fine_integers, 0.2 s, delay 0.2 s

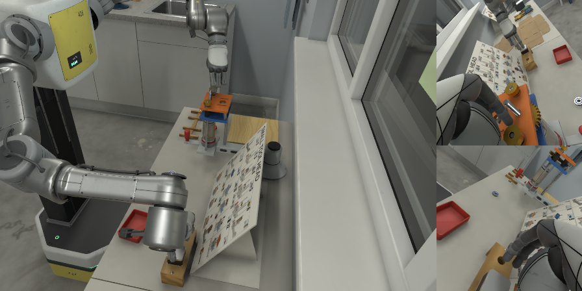R 618 -499 122, -1 0 -100, -1 100 0, 58, tips 13 14 134, 26 87 136, 7 88 136, -11 43 71. L 596 40 293, 1 0 -100, -31 95 0, 19, tips 15 -26 134, 16 -75 136, 7 -47 80, -11 -44 71. Base. Camera 779 -954 816, -12 78 -61, 98 19 5
61792,-49873,12195,224,-31332,67,5753,1251,1368,13422,2609,8729,13554,679,8754,13559,-1092,4337,7112,59629,4023,29278,-4860,30977,49,1870,1460,-2631,13384,1632,-7537,13577,658,-4705,7992,-1058,-4360,7138,0,0,0

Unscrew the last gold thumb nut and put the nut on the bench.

61875,-49720,12230,226,-31321,85,5756,1265,1369,13424,2607,8724,13554,680,8734,13556,-1097,4397,7049,59473,4265,29212,5620,30898,34,1841,1493,-2634,13387,1615,-7484,13568,649,-4724,8023,-1061,-4326,7058,2,0,-4
